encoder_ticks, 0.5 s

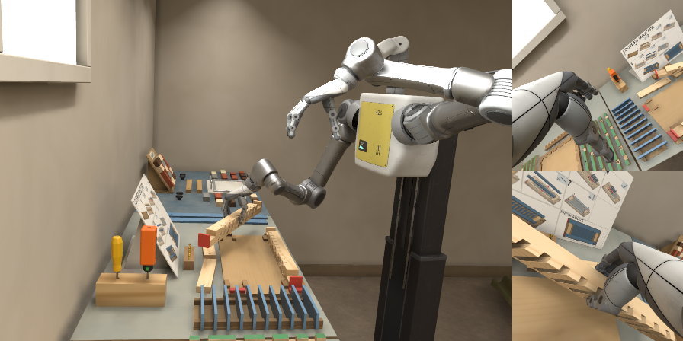R joints 14 16 -31 110 -15 -101 69, 562 -221 963, 0 0 -100, 79 -62 0, 34, tips 14 25 134, 25 74 135, 7 75 135, -12 75 131. L joints 50 98 -24 140 87 -73 52, 498 324 1366, 0 0 -100, -98 21 0, 104, tips 9 10 133, 25 -112 135, 6 -113 135, -11 -113 131. Torso joints 906. Base. Camera 977 1387 1475, -29 -94 -18, -96 28 6
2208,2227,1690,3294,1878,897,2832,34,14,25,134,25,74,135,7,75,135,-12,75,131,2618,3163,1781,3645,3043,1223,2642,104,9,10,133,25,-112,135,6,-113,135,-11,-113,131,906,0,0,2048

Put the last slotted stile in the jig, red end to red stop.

2255,2209,1593,3217,1936,1039,2749,19,18,66,118,22,50,127,7,61,130,-12,68,129,2618,3164,1781,3645,3045,1223,2642,104,9,10,133,25,-112,135,7,-113,135,-11,-113,131,905,0,0,2048
